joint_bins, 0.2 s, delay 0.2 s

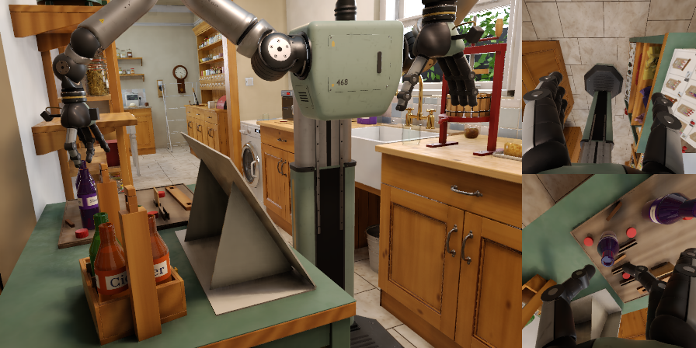R joints 17 137 -92 92 -21 42 -87, 33 -771 1052, 1 0 -100, -95 32 -1, 40, tips 0 -30 145, 23 101 131, 0 28 146, -23 99 132. L joints 128 3 -105 90 -77 38 -94, 484 -42 1175, 0 0 -100, 0 -100 0, 126, tips 0 76 145, 23 -74 147, 0 -74 147, -23 -74 147. Torso joints 780. Base. Camera 1136 -601 1227, -93 27 -23, 29 96 -5

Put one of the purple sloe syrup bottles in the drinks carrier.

130 121 126 123 129 127 130 65 128 130 128 128 128 128 128 126 128 128 128 128 128 128 128 128 128 128 128 255 128 128 128 128 128 128 128 128 128 128 128 128 128 128 128 128
